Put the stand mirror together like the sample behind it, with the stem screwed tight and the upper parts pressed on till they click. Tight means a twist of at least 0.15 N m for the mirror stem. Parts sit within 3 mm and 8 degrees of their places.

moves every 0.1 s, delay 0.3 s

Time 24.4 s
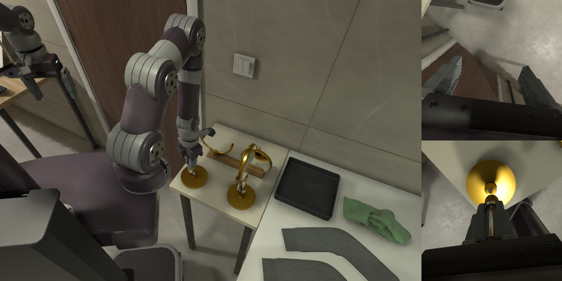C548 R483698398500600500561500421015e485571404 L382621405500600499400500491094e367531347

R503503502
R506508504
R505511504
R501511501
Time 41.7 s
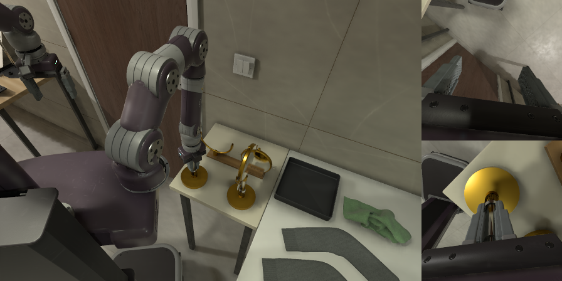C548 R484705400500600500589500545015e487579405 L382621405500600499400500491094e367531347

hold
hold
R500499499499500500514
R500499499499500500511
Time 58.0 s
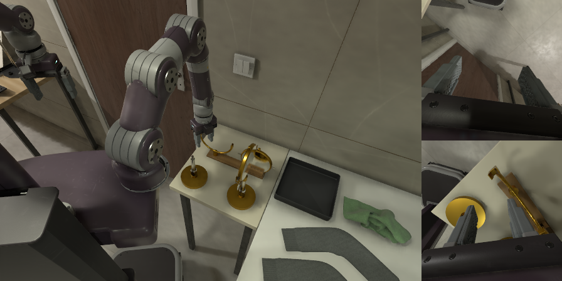C548 R497693426500600500583500556050e486571404 L382621405500600499400500491094e367531347

Re502501499
R499499499500500499500
hold
hold
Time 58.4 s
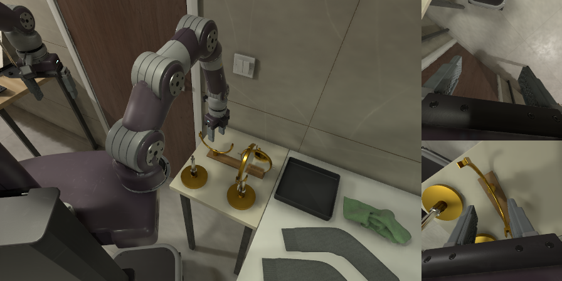C548 R508690429499600500572501569050e492571402 L382621405500600499400500491094e367531347

hold
hold
R499500498
hold
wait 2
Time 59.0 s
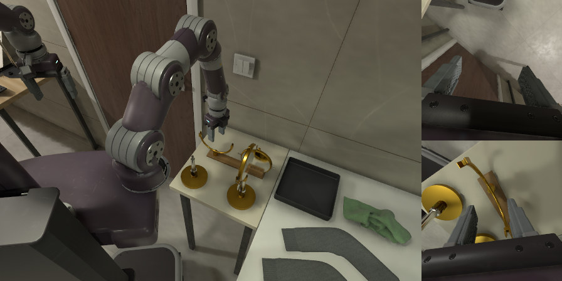C548 R508690429500600500572500569050e492571402 L382621405500600499400500491094e367531347

R499512499500500500505
R499526499
R499537498
R500542499
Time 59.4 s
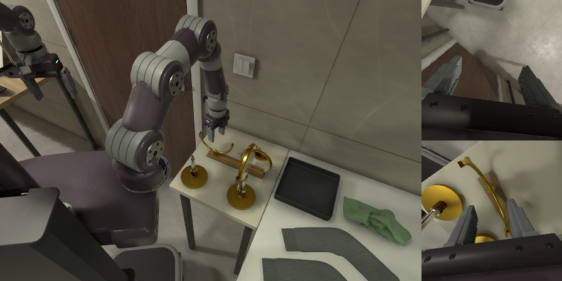C548 R508690429500600500572500569050e492571402 L382621405500600499400500491094e367531347

R500542499
R499537498
R499528498
R499519499
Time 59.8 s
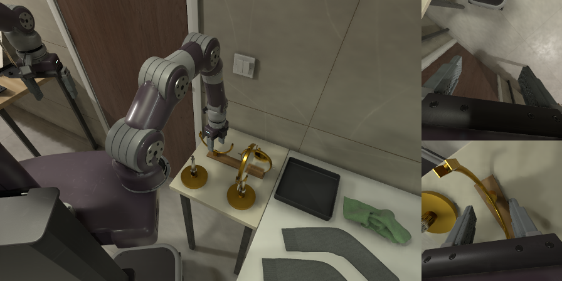C548 R508707429500600499572501569055e494584406 L382621405500600499400500491094e367531347

R499509499
R499503499
hold
hold
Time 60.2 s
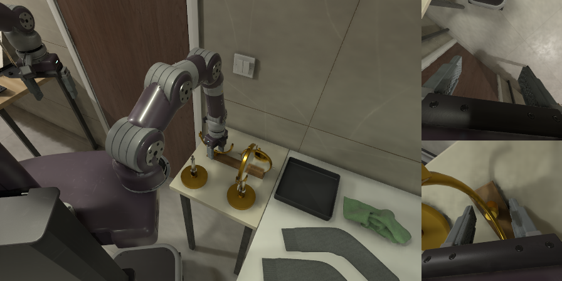C548 R508718429500600499572501569055e496596408 L382621405500600499400500491094e367531347

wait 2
R499498499500499500460
R499498499500499500460
R499499499500500500460
R500499499500500500479
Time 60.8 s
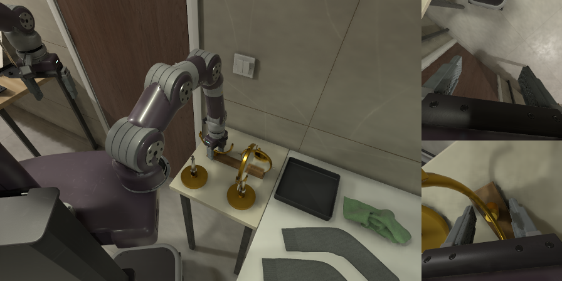C548 R508719429500600500572500569055e496597408 L382621405500600499400500491094e367531347

hold
hold
R499493500
R499483500
R499475499
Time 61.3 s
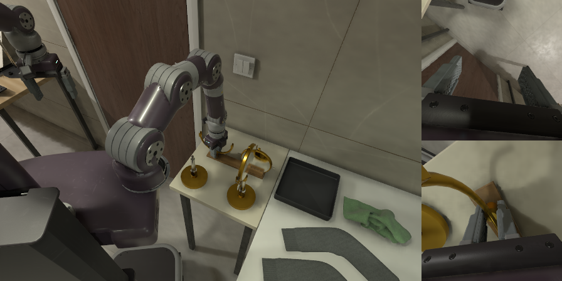C548 R508719429500600500572500570021e496597408 L382621405500600499400500491094e367531347

R499472499
R499478499
R500489499
R500497499
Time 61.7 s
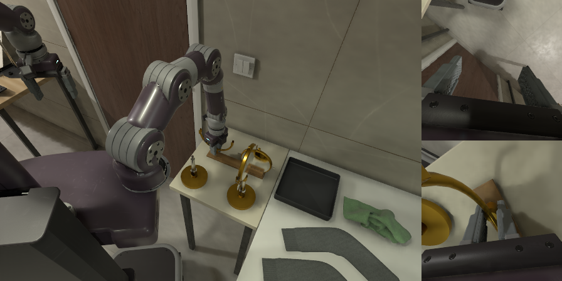C548 R508713429500600500572500570021e495591408 L382621405500600499400500491094e367531347

hold
hold
R495486493
R490473486
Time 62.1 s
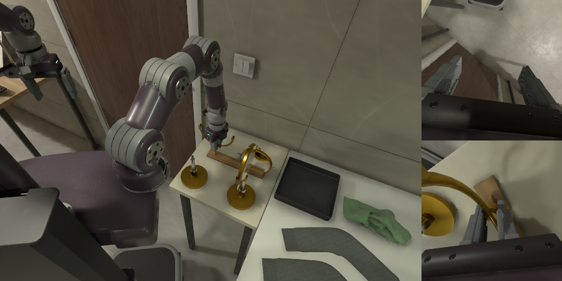C548 R508707429500600500572500570021e495586407 L382621405500600499400500491094e367531347

R482467475500501500500
R475467466
R472466462
R472466461
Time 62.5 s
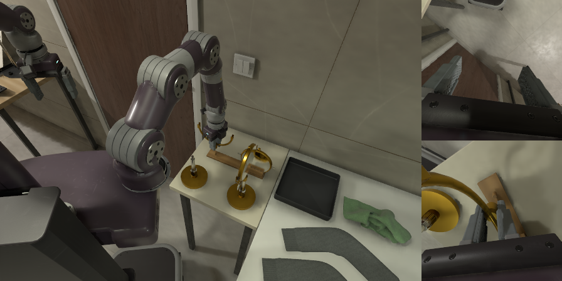C548 R506702427500600500572500570021e493580405 L382621405500600499400500491094e367531347

R473467461
R474470462
R478482469
R484494478
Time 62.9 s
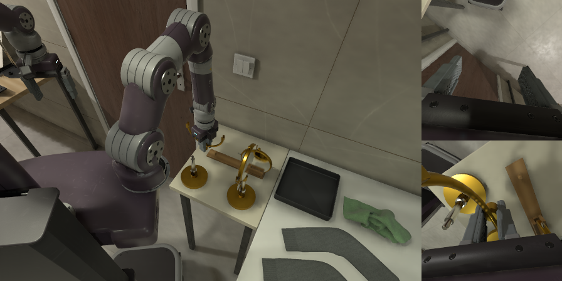C548 R495689412500600501572499569021e487564397 L382621405500600499400500491094e367531347

R492500488
hold
hold
hold
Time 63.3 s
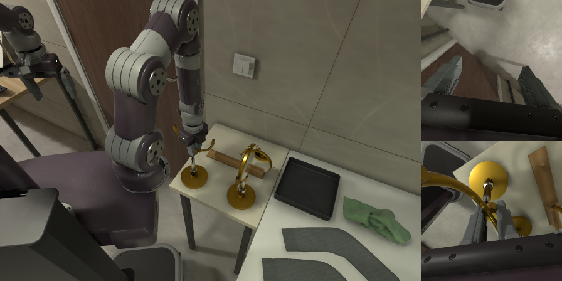C548 R486681399500600500572500569021e482555390 L382621405500600499400500491094e367531347

R497503501
R494508502
R496510501
R498509500e503509509 Le500501500
